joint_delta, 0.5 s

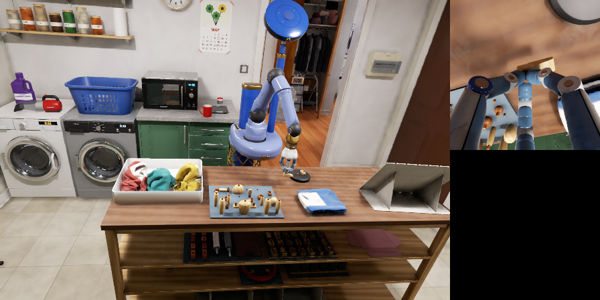R joints -6 26 9 117 -8 37 -17, 456 91 93, 1 -1 -100, 80 60 0, 3, tips 0 -9 146, 9 5 145, -8 5 146. Torso joints 593. Base. Camera 1718 -512 860, -88 17 -44, 15 99 7

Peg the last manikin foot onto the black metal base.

R508493554516465500368497t500506497i491495495m507497496 B500500500
